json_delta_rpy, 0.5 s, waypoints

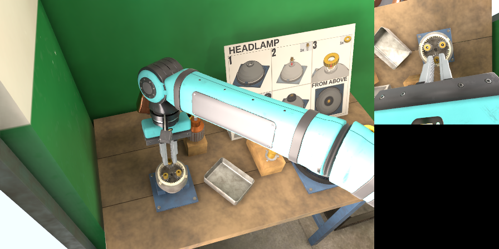R 712 194 135, -27 17 -95, 38 92 6, 13. Camera 368 414 813, 47 -38 -80, -64 -77 -1

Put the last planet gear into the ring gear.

{"arm": {"position": {"x": 2.6, "y": -0.7, "z": -18.0}, "rotation": {"roll": 0.0, "pitch": 0.0, "yaw": 1.0}, "grip": 0.00}}
